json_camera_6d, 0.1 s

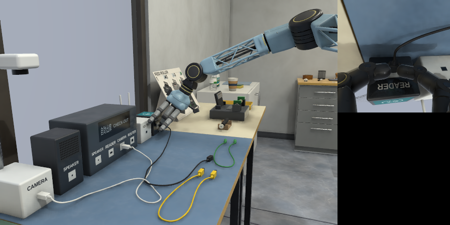R -22 54 1344, -52 82 23, -31 7 -95, 9, tips 0 -17 158, 30 126 156, 0 15 160, -30 126 156. Camera 382, -1 -98 -21
{"arm": {"position": [-0.022, 0.054, 1.344], "rotation": [0.795, 0.566, -0.218, -0.311, 0.071, -0.948], "gripper": 0.009, "thumb": [0.000, -0.017, 0.158], "index": [0.030, 0.126, 0.156], "middle": [0.000, 0.015, 0.160], "ring": [-0.030, 0.126, 0.156]}}

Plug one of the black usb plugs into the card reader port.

{"arm": {"position": [-0.024, 0.054, 1.344], "rotation": [0.795, 0.567, -0.218, -0.310, 0.071, -0.948], "gripper": 0.000, "thumb": [0.000, -0.009, 0.153], "index": [0.030, 0.126, 0.156], "middle": [0.000, 0.003, 0.154], "ring": [-0.030, 0.126, 0.156]}}
